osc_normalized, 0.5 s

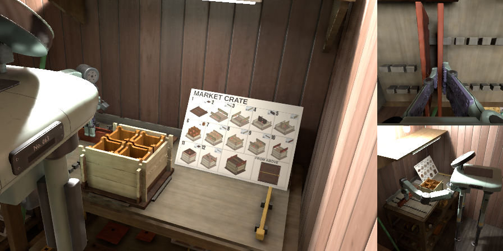R 746 130 63, 0 0 -100, -99 15 0, 8. Base. Camera -379 -470 663, 90 15 -41, 19 -98 6

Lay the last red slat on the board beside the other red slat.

[0.002, -0.005, 0.003, 0.000, 0.000, 0.000, 0.70, 0.000, 0.000, 0.000]
